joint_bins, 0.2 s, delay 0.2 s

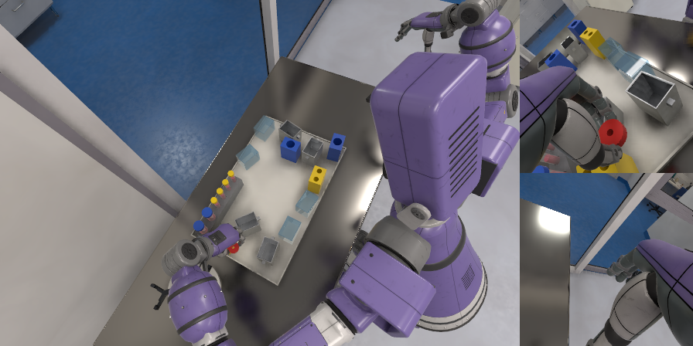R joints 6 65 66 115 71 -106 12, 323 -517 283, 0 0 -100, 96 -27 0, 96, tips 15 -12 123, 21 106 124, 4 106 125, -12 107 122. L joints 105 81 -85 104 123 -78 -75, 387 312 147, 0 2 -100, 7 100 2, 25, tips 15 -26 124, 25 -67 126, 6 -64 125, -10 -41 57. Torso joints 465. Base. Camera 150 319 1030, 34 -25 -91, -76 -64 -11

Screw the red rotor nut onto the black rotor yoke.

128 128 128 128 128 128 128 255 128 128 128 128 128 128 128 128 128 128 128 128 127 141 132 146 101 155 194 26 128 128 128 128 128 128 128 128 128 128 127 127 128 128 128 128
